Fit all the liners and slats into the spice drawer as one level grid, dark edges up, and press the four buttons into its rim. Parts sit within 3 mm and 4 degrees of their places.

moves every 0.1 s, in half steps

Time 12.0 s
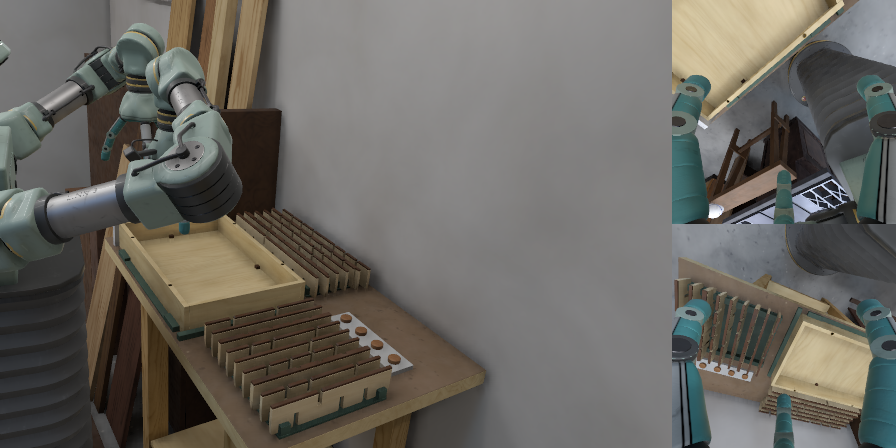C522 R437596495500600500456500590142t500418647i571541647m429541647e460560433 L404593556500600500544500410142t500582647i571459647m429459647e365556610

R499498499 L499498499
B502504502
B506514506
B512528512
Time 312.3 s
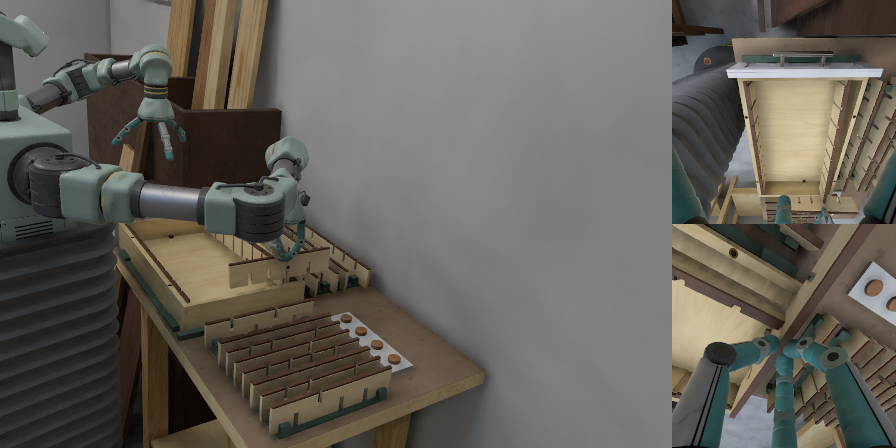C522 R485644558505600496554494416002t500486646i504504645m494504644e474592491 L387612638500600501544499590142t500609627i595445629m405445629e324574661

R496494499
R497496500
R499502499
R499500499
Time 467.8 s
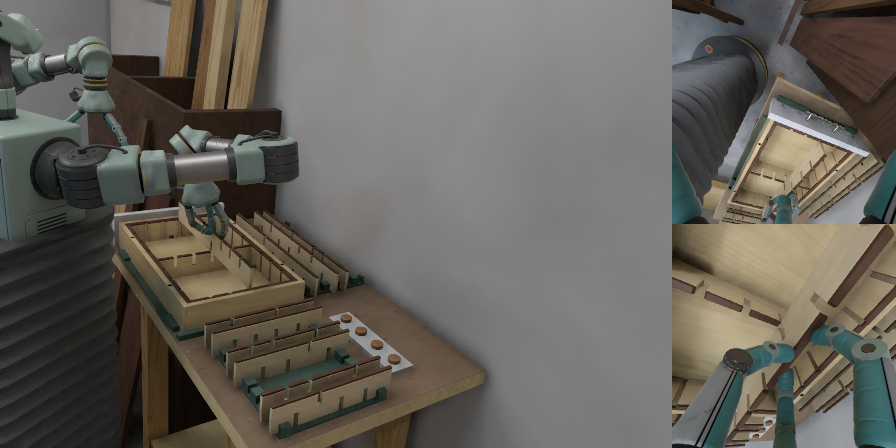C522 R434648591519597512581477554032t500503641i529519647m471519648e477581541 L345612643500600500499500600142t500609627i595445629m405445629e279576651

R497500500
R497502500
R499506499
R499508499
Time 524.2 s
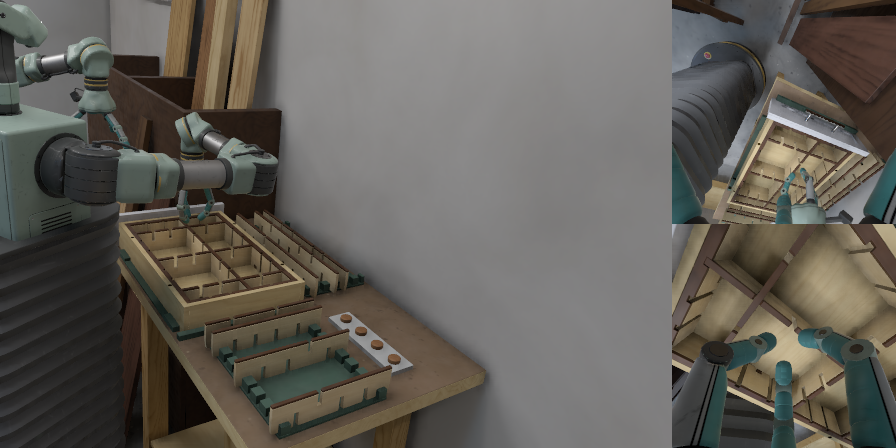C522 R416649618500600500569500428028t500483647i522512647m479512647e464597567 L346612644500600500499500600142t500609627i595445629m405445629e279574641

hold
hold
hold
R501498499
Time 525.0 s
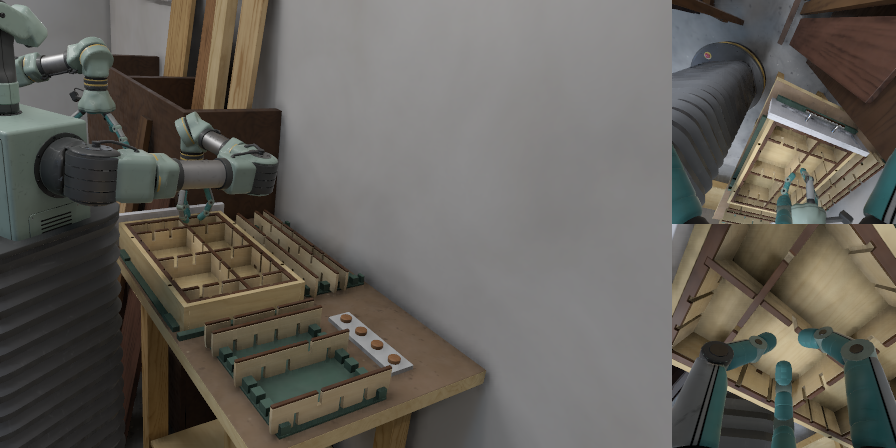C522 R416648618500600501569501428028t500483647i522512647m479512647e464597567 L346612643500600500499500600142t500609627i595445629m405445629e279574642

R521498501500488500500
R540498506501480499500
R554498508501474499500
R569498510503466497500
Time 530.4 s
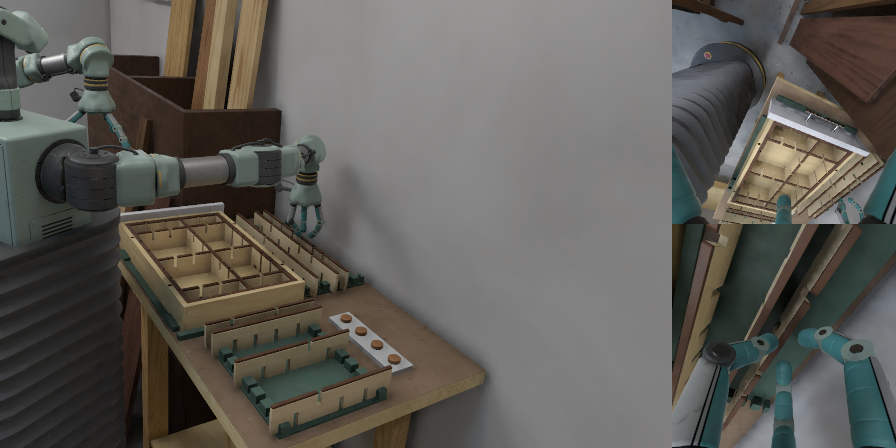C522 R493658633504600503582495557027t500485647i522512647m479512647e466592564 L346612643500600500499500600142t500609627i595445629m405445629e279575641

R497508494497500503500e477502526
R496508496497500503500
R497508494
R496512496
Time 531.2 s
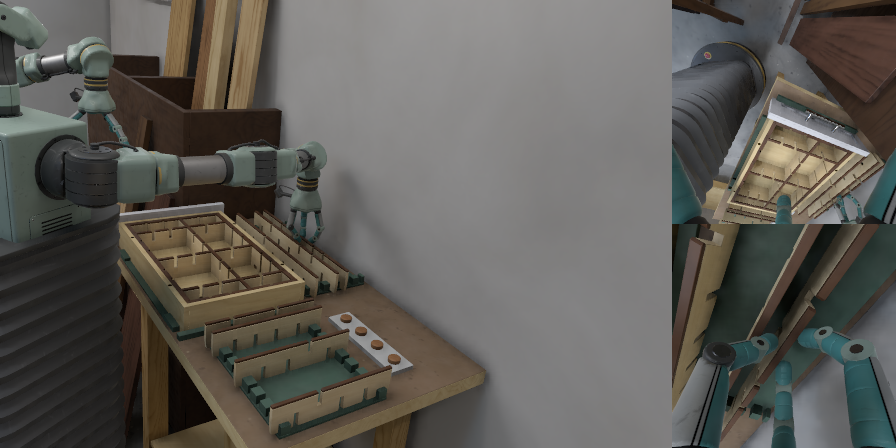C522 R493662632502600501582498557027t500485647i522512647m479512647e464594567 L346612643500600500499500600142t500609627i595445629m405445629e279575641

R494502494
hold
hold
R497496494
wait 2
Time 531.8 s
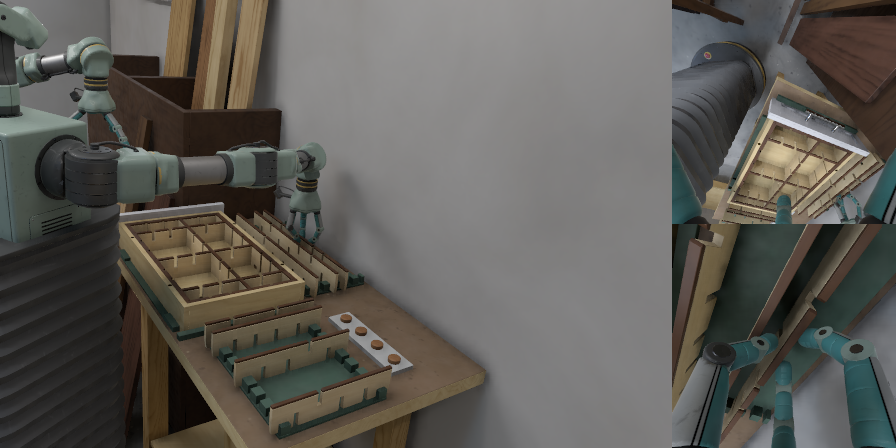C522 R493663632502600501582498557027t500485647i522512647m479512647e464594567 L346612643500600500499500600142t500609627i595445629m405445629e279575641

hold
hold
hold
R496496493
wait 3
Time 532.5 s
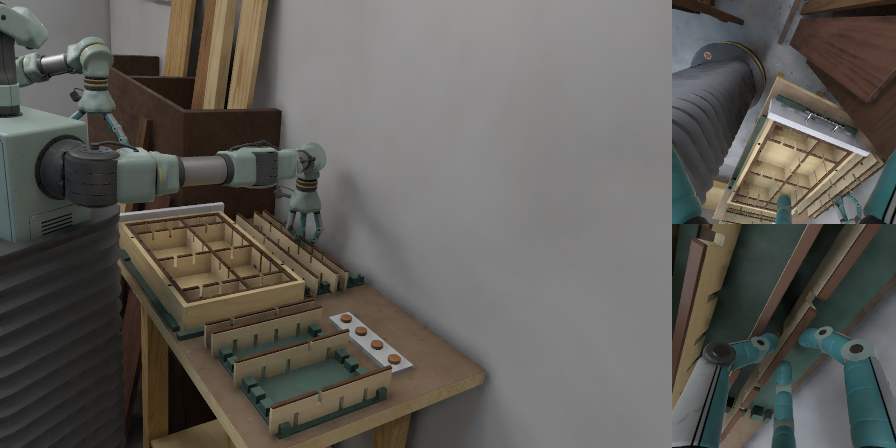C522 R493663632502600501582498557027t500485647i522512647m479512647e465594566 L346612643500600500499500600142t500609627i595445629m405445629e279575641

Rt500505500
Rt500514496
hold
Rt500512495
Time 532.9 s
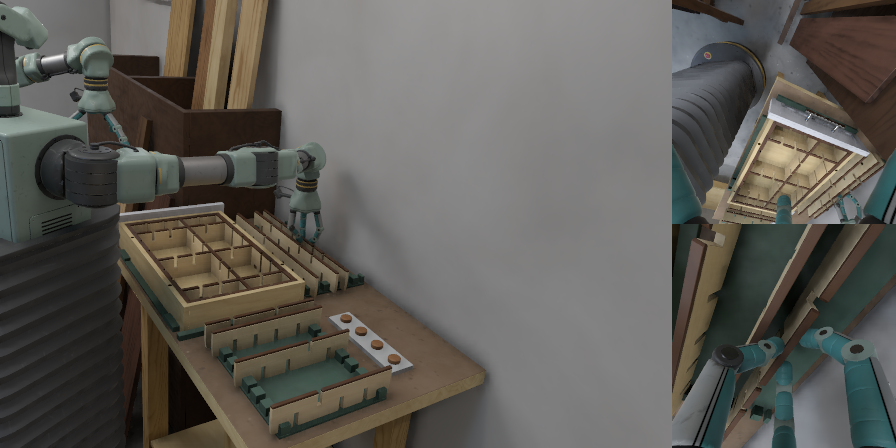C522 R493663632502600501582498557022t500493645i522513647m479513647e465594566 L346612643500600500499500600142t500609627i595445629m405445629e279575641

Rt500515492
Rt500517491i499496500m500496500
Rt500518489i499493499m500494499
Rt500518489i499489498m500490498
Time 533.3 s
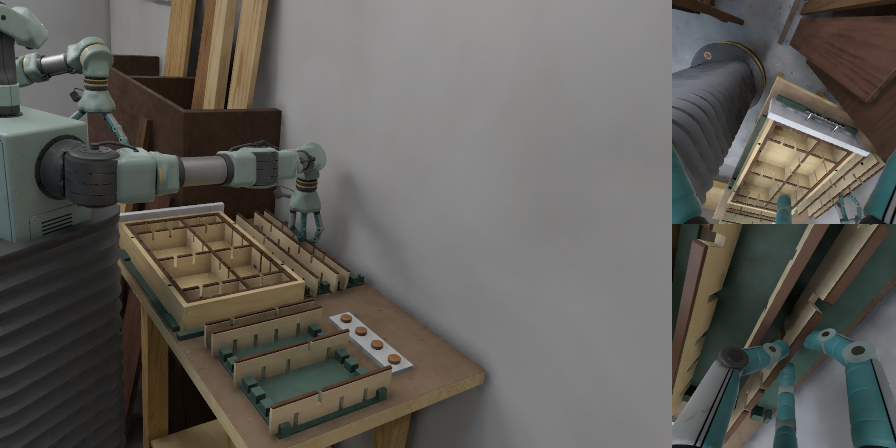C522 R493663632502600501582498557022t500498644i522516647m479516647e465594566 L346612643500600500499500600142t500609627i595445629m405445629e279575641

Ri499486497m500486497
Ri498484496m501485496
hold
hold
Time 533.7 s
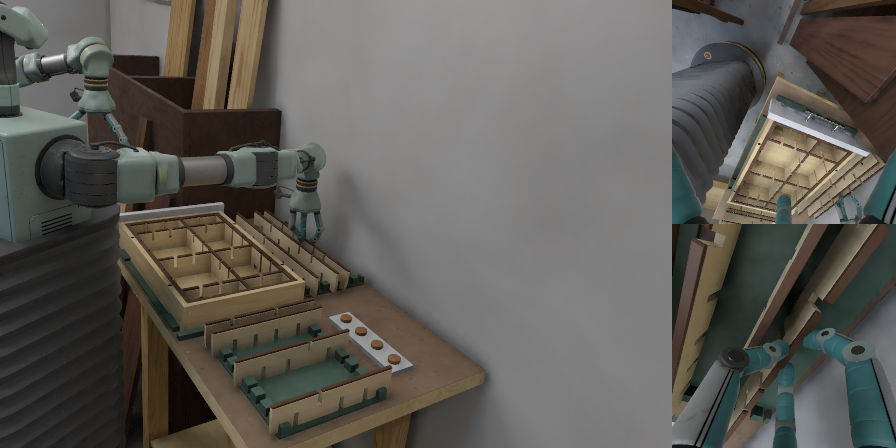C522 R493663632502600501582498557021t500497645i522515647m478515647e465594566 L346612643500600500499500600142t500609627i595445629m405445629e279575641

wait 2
R497496494501500499500
R497496494503500497500
R497496494503500494500
R494496494504500493500
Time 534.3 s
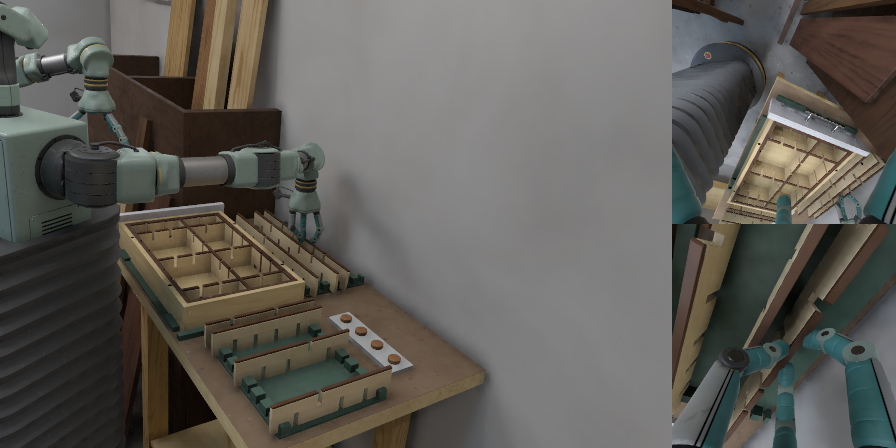C522 R493663632504600502582496557021t500497645i522515647m478515647e466593565 L346612643500600500499500600142t500609627i595445629m405445629e279575641

R494496494506500492500
R493496493507500490500
R494494494508500489500
R496490493507500490500
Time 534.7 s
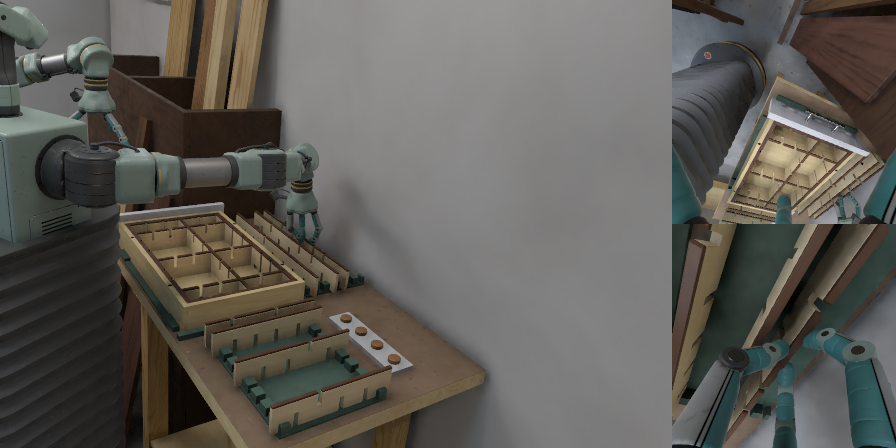C522 R493663632508599506582490556021t500497645i522515647m478515647e470593560 L346612643500600500499500600142t500609627i595445629m405445629e279575641

R496488493
R497484494503500497500
R497484497
R497480497
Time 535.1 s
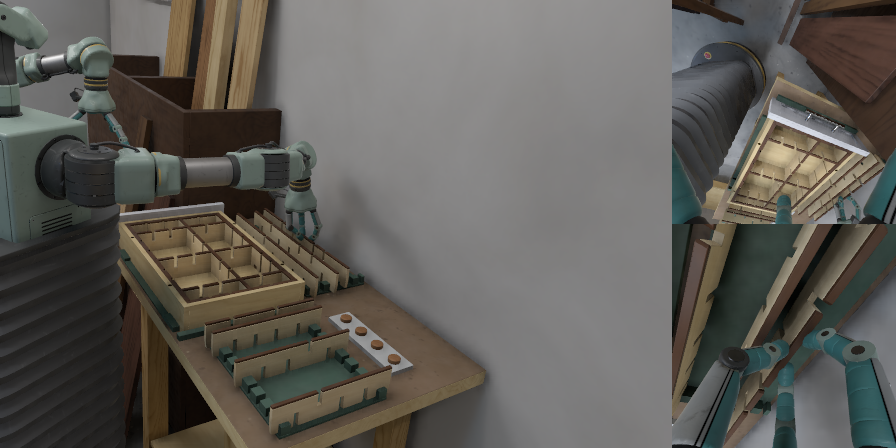C522 R492661631511599508582486556021t500497645i522515647m478515647e471591558 L346612643500600500499500600142t500609627i595445629m405445629e279575641

R497480497
R497480497
R499480496
R499482496
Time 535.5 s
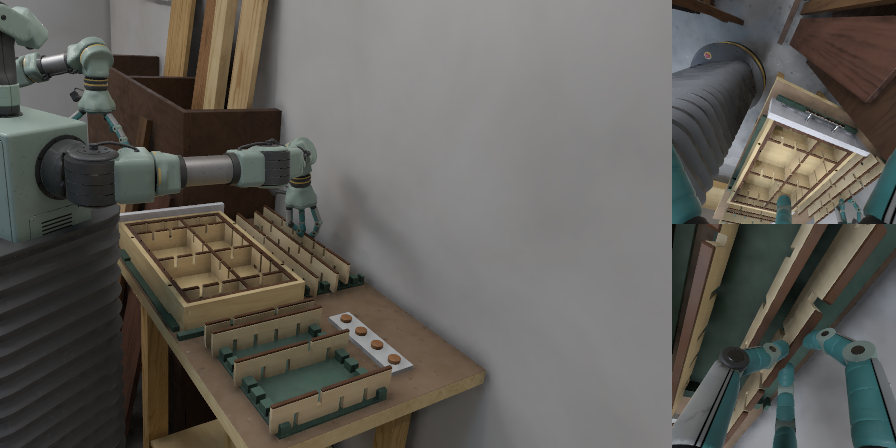C522 R492658631511599508582486556021t500497645i522515647m478515647e472590557 L346612643500600500499500600142t500609627i595445629m405445629e279575641

R499482496
R497484497t500503496i500495499m500495500
R497486497t500504495i499492499m501492500
Rt500505494i499490499m501490500
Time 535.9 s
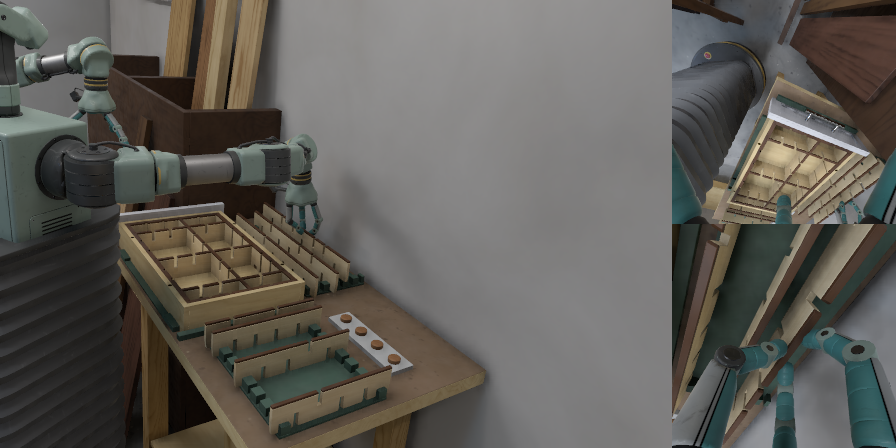C522 R492656631511599508582486556022t500495644i522514647m478514647e472589557 L346612643500600500499500600142t500609627i595445629m405445629e279575641

R497492497t500508494i499488498m501488499
Rt500512493i498488497m501488497
hold
hold
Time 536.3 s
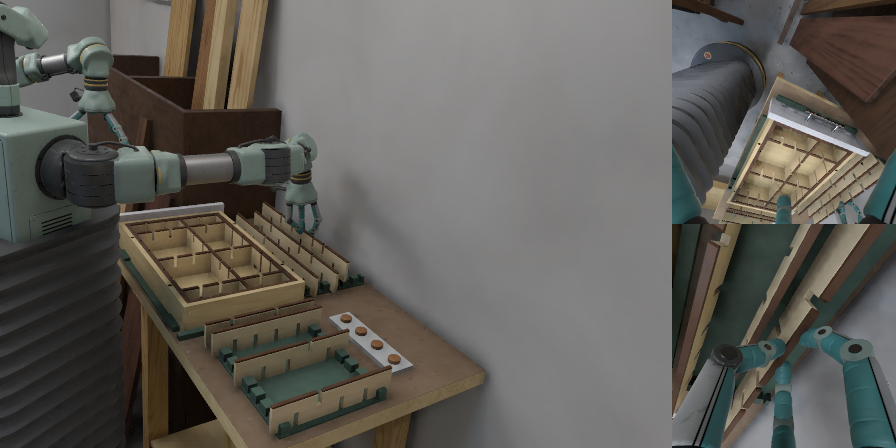C522 R492656631511599508582486556021t500493644i522511647m478511647e472588557 L346612643500600500499500600142t500609627i595445629m405445629e279575641

hold
hold
hold
R499498499
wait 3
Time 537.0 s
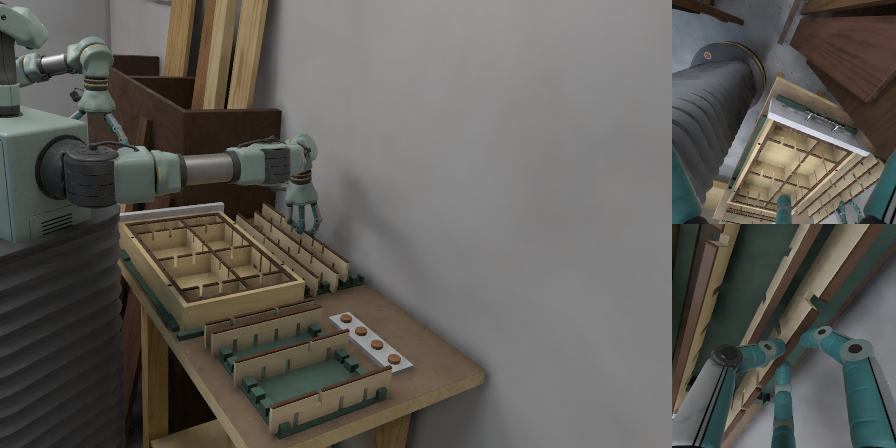C522 R492656631511599508582486556021t500493644i522511647m478511647e472588557 L346612643500600500499500600142t500609627i595445629m405445629e279575641

R499482499
R499468499
R499448499
R496436496
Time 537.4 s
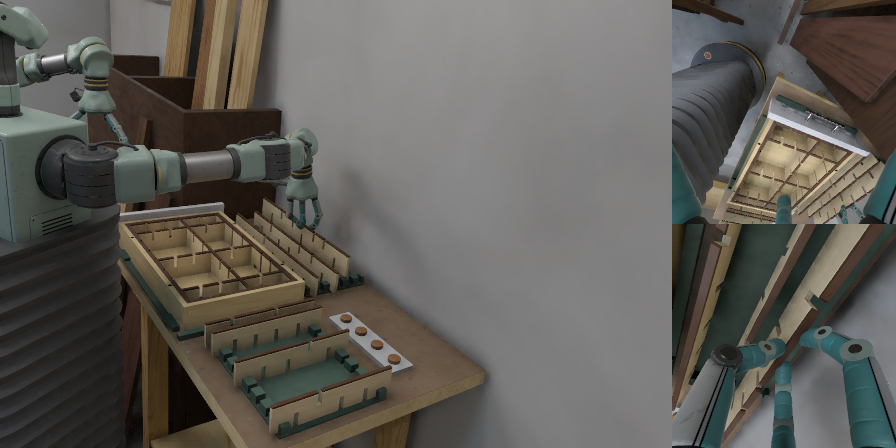C522 R493651632511599508582486556021t500493644i522511647m478511647e472586558 L346612643500600500499500600142t500609627i595445629m405445629e279575641

R483428489
R466430477e507468482
R443452463
R429476452
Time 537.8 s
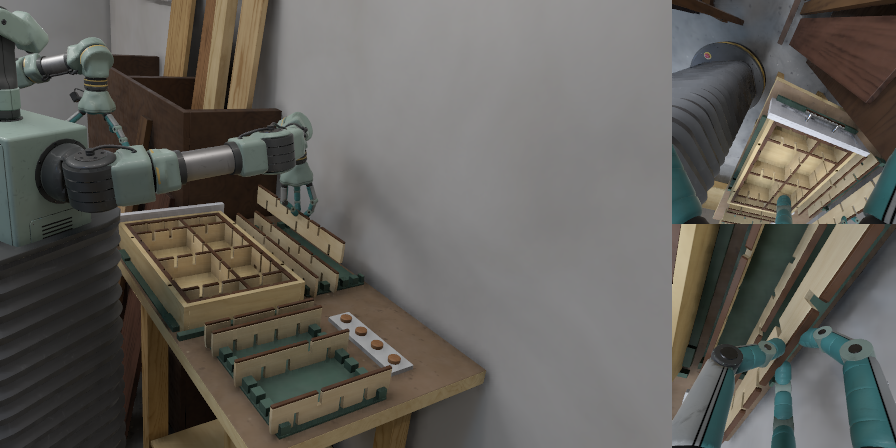C522 R488642629511599508582486556021t500493644i522511647m478511647e474580554 L346612643500600500500500600142t500609627i595445629m405445629e279575641

R422490445
R422494445501500499500
R424496444
R424496444
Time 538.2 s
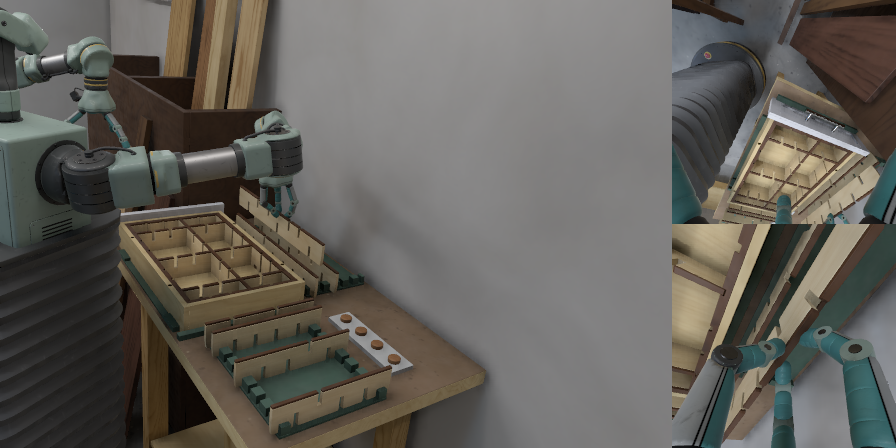C522 R474641619513599509581485556021t500493644i522511647m478511647e478579545 L346612643500600500499500600142t500609627i595445629m405445629e279575641

R424498444
R422500442
R421500444
R419500442500500500500
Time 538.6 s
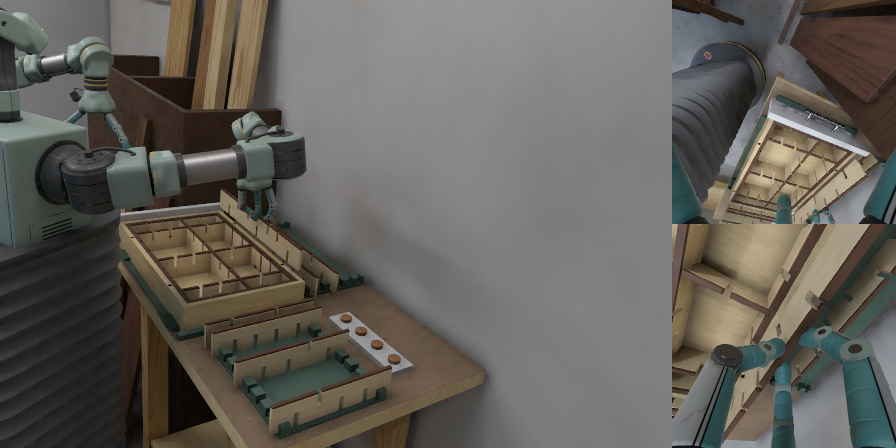C522 R461641610513599509581485556021t500493644i522511647m478511647e480578540 L346612643500600500499500600142t500609627i595445629m405445629e279575641

R421498441
R424498441
R422498442
R421498444
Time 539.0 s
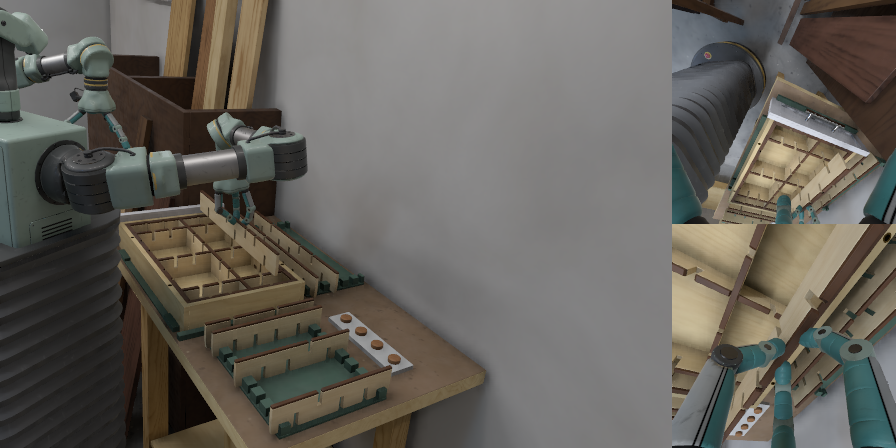C522 R447641601513599509581484556021t500493644i522511647m478511647e481578538 L346612643500600500499500600142t500609627i595445629m405445629e279575641

R421496444
R421494444500500500500e494506520
R421494444
R419494445
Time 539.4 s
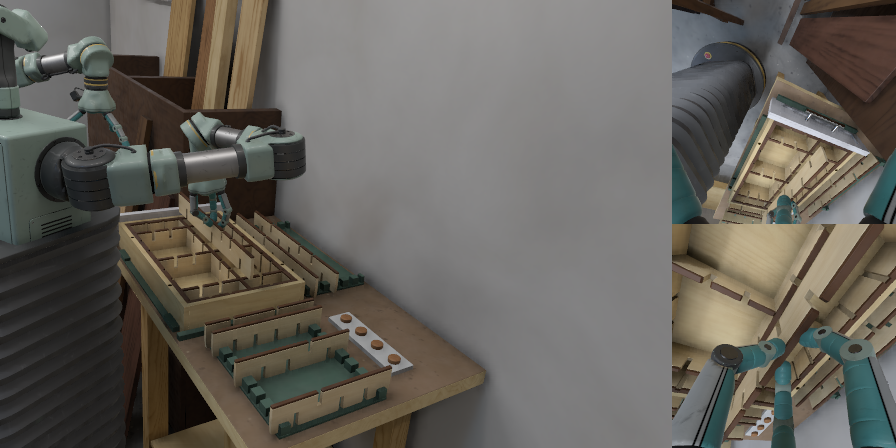C522 R434641592513599509581484556021t500493644i522511647m478511647e480578540 L346611643500600500500500600142t500609627i595445629m405445629e279575641

R421498446500500500500
R424500446
R431502451
R439506456
